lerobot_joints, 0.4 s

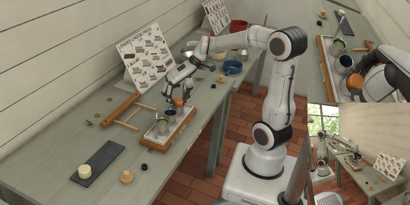R joints 34 -1 118 24 68 -112, 496 -131 950, 0 0 -100, 79 62 0, 41, tips 21 32 176, 34 95 178, 9 95 177, -14 61 80, -31 59 72. Torso joints 419. Camera 95 1032 1772, 34 -75 -56, -91 -41 0
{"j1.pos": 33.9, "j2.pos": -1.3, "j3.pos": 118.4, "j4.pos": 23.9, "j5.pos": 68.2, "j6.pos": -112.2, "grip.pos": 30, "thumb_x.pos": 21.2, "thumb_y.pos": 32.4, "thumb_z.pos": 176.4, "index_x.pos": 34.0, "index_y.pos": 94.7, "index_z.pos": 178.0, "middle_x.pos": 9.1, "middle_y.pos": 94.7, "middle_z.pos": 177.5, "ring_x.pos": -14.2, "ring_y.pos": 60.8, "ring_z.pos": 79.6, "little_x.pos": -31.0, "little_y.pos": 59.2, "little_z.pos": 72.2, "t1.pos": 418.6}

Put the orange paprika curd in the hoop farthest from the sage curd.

{"j1.pos": 33.9, "j2.pos": -1.3, "j3.pos": 118.5, "j4.pos": 23.9, "j5.pos": 68.1, "j6.pos": -112.3, "grip.pos": 30, "thumb_x.pos": 21.3, "thumb_y.pos": 31.2, "thumb_z.pos": 176.6, "index_x.pos": 34.0, "index_y.pos": 95.7, "index_z.pos": 178.1, "middle_x.pos": 9.1, "middle_y.pos": 95.7, "middle_z.pos": 177.5, "ring_x.pos": -14.6, "ring_y.pos": 60.6, "ring_z.pos": 79.6, "little_x.pos": -30.3, "little_y.pos": 59.0, "little_z.pos": 72.8, "t1.pos": 418.7}
